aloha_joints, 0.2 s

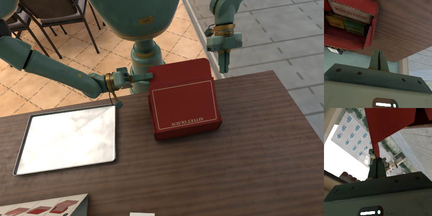R joints 64 40 -128 93 -117 -57 140, 336 -51 1005, 13 99 0, -51 7 -85, 2. L joints 12 50 -44 128 39 -84 79, 394 221 996, 59 -9 -80, 10 99 -4, 4. Torso joints 487. Base. Camera 750 -112 1482, -49 11 -86, 31 95 -5
[0.218, 0.867, -0.760, 2.241, 0.681, -1.470, 1.374, 0.03, 1.126, 0.696, -2.226, 1.626, -2.045, -1.001, 2.445, 0.02, 0.487, 0.000, 0.000, 0.000]

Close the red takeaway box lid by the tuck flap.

[0.291, 0.838, -0.757, 2.232, 0.836, -1.595, 1.379, 0.06, 1.106, 0.697, -2.212, 1.617, -2.060, -0.995, 2.335, 0.03, 0.486, 0.000, 0.000, 0.000]
